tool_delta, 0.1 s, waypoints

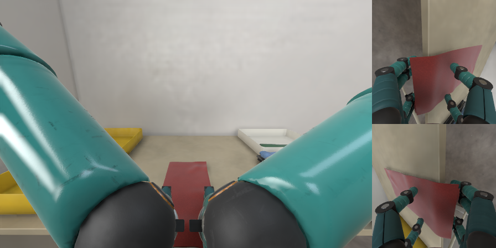R 51 290 233, 0 77 64, 0 64 -77, 64, tips 0 -41 145, 12 40 146, -12 40 146. L -44 290 233, 0 77 64, 1 -64 77, 64, tips 0 41 145, 12 -40 147, -12 -40 147. Base. Head 0 14. Camera 287, 0 25 97, 100 0 0

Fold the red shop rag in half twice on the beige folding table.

R500494491500500500501t500499500i500500500m500500500 L499506492501500500501t500500500i500500500m500499500 B501500500 E500502
